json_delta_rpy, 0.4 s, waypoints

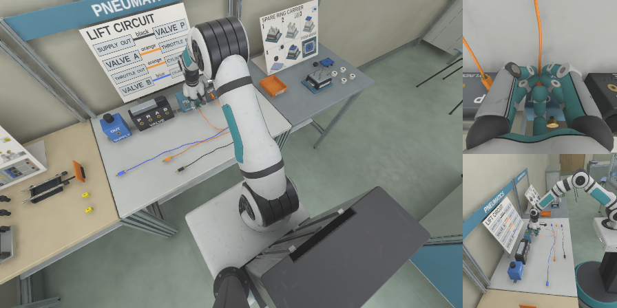R 688 -61 59, 13 0 -99, 81 58 10, 18, tips 0 -21 148, 20 -8 148, 9 -1 143, 12 -17 93, -4 -9 144. Base. Camera -4 152 773, 41 -26 -87, -53 -85 0

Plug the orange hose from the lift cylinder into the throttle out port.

{"arm": {"position": {"x": -3.8, "y": -0.6, "z": -0.1}, "rotation": {"roll": -0.1, "pitch": -0.6, "yaw": 0.1}, "grip": 0.09, "thumb": {"thumb_x": 0.0, "thumb_y": 2.4, "thumb_z": -0.5}, "index": {"index_x": -2.4, "index_y": 2.1, "index_z": -1.2}, "middle": {"middle_x": -16.8, "middle_y": -1.9, "middle_z": -8.3}, "ring": {"ring_x": 0.5, "ring_y": -0.2, "ring_z": 0.8}, "little": {"little_x": 10.0, "little_y": 17.3, "little_z": -9.6}}, "base": {"forward": 0.3, "left": 0.0, "turn_left": 0.0}}
